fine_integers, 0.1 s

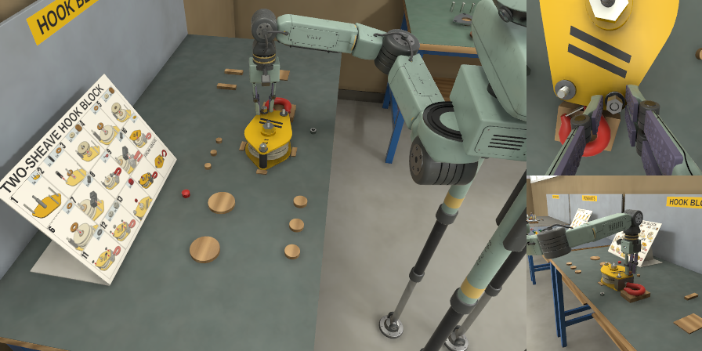R 672 -297 929, 0 1 -100, 97 24 0, 27. Base. Camera 483 713 1603, 14 -72 -68, -98 -18 0
67199,-29662,92890,-19338,-24685,-81,2678,0,0,0

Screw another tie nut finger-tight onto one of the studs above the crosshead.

67221,-29688,92873,-13137,-28469,-60,2681,10,-20,0
